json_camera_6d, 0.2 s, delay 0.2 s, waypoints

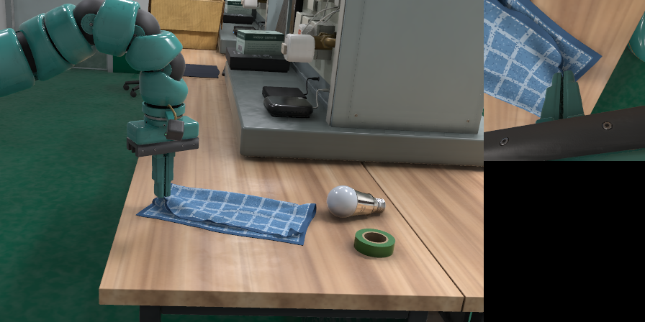R -136 48 977, -6 94 35, -84 14 -52, 1. Camera 421, 7 -94 -34
{"arm": {"position": [-0.136, 0.048, 0.977], "rotation": [0.538, 0.323, -0.779, -0.841, 0.136, -0.524], "gripper": 0.001}}

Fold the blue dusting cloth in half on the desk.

{"arm": {"position": [-0.139, 0.052, 0.975], "rotation": [0.538, 0.322, -0.779, -0.840, 0.136, -0.525], "gripper": 0.000}}
